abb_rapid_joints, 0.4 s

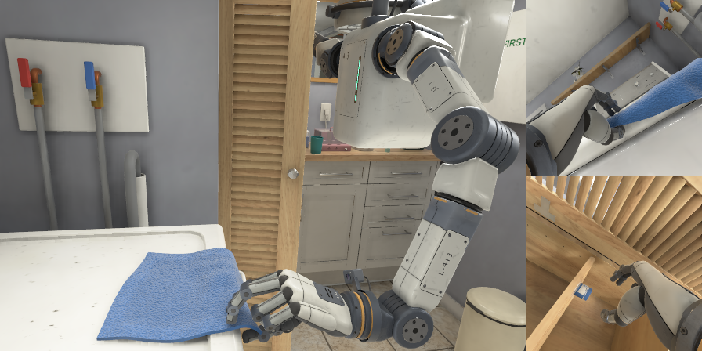R joints -19 121 -48 114 72 69 -75, 399 -345 1170, 99 -3 -12, 3 100 -1, 59, tips 15 10 124, 24 84 126, 6 83 125, -10 40 66, -22 39 59. L joints 14 60 -80 55 79 75 7, 415 420 945, 86 -7 -51, -51 5 -86, 28, tips 15 -24 125, 24 -67 125, 6 -67 125, -10 -41 66, -21 -39 60. Torso joints 739. Camera 471 789 1256, -19 -95 -26, -98 19 4
T_ROB_R: MoveAbsJ [-19.1,120.8,-47.8,113.8,72.1,69.1,-74.6], vmax, fine, tool0;
T_ROB_R: g_MoveTo 58.7;
T_ROB_R: Set_thumb [15.1,9.7,124.1];
T_ROB_R: Set_index [24.1,83.6,125.5];
T_ROB_R: Set_middle [6.4,83.4,124.9];
T_ROB_R: Set_ring [-9.6,40.4,65.7];
T_ROB_R: Set_little [-21.6,38.8,59.4];
T_ROB_L: MoveAbsJ [14.0,60.2,-79.8,55.3,78.6,74.6,7.0], vmax, fine, tool0;
T_ROB_L: g_MoveTo 27.8;
T_ROB_L: Set_thumb [15.3,-24.4,124.8];
T_ROB_L: Set_index [23.8,-67.5,125.4];
T_ROB_L: Set_middle [6.2,-67.0,125.3];
T_ROB_L: Set_ring [-10.1,-40.6,65.8];
T_ROB_L: Set_little [-21.4,-39.4,59.7];
Set_torso [738.6];

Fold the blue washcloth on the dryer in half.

T_ROB_R: g_MoveTo 59.3;
T_ROB_R: Set_thumb [15.2,9.0,124.5];
T_ROB_R: Set_index [24.1,83.5,125.5];
T_ROB_R: Set_middle [6.4,83.5,124.9];
T_ROB_R: Set_ring [-9.7,40.4,65.5];
T_ROB_R: Set_little [-21.3,38.8,58.9];
T_ROB_L: MoveAbsJ [13.2,61.4,-79.6,56.9,78.9,75.0,6.5], vmax, fine, tool0;
T_ROB_L: g_MoveTo 12.5;
T_ROB_L: Set_thumb [15.3,-32.9,124.8];
T_ROB_L: Set_index [23.9,-59.4,125.5];
T_ROB_L: Set_middle [6.2,-59.0,125.4];
T_ROB_L: Set_ring [-10.1,-40.6,66.0];
T_ROB_L: Set_little [-20.7,-39.5,59.1];
